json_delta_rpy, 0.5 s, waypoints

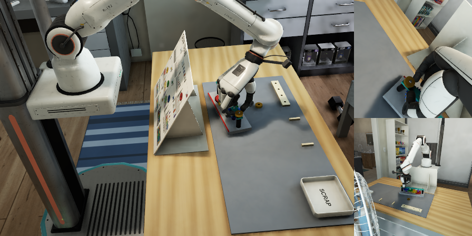R 615 -84 71, 0 0 -100, -88 -48 0, 13, tips 25 42 155, 25 90 156, 9 62 105, -14 57 94, -30 55 85. Base. Camera 426 -1044 842, -2 78 -63, 100 -3 -7

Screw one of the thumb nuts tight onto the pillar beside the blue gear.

{"arm": {"position": {"x": 4.2, "y": -14.7, "z": 0.7}, "rotation": {"roll": 0.1, "pitch": 0.1, "yaw": 0.0}, "thumb": {"thumb_x": -0.2, "thumb_y": 0.3, "thumb_z": 0.4}, "index": {"index_x": 0.0, "index_y": -1.6, "index_z": -0.8}, "middle": {"middle_x": 0.0, "middle_y": -0.2, "middle_z": -0.4}, "little": {"little_x": 0.0, "little_y": 0.0, "little_z": -0.5}}}
